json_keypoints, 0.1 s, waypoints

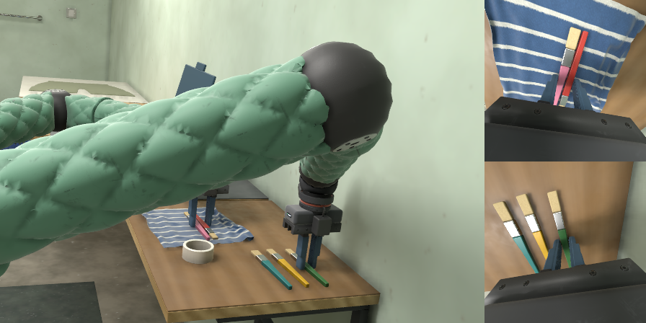R 820 36 13, 0 0 -100, 100 -3 0, 16. L 680 291 15, 0 0 -100, 100 0 0, 29. Camera 215 -846 476, 43 87 -24, 90 -41 11
{"right": {"points": [820.3, 35.5, 133.3, 801.8, 36.1, 13.3, 837.9, 35.1, 13.2]}, "left": {"points": [679.6, 291.2, 135.2, 704.1, 291.1, 15.2, 655.1, 291.3, 15.2]}}

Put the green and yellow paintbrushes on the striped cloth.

{"right": {"points": [819.8, 36.0, 133.6, 803.0, 36.6, 13.6, 836.1, 35.7, 13.5]}, "left": {"points": [679.5, 290.5, 135.3, 702.3, 290.4, 15.3, 656.4, 290.9, 15.3]}}
